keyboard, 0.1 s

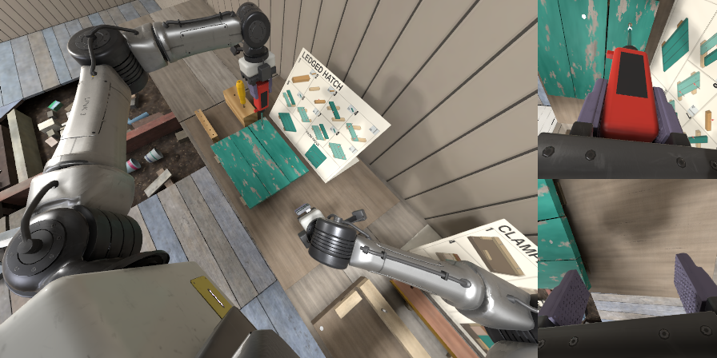R 121 519 73, 2 95 31, 55 25 -80, 94. L -27 438 498, 8 99 -11, 84 0 55, 42. Base. Head 41 68. Camera 711, 0 93 38, 100 0 0

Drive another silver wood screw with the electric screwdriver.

L> x11
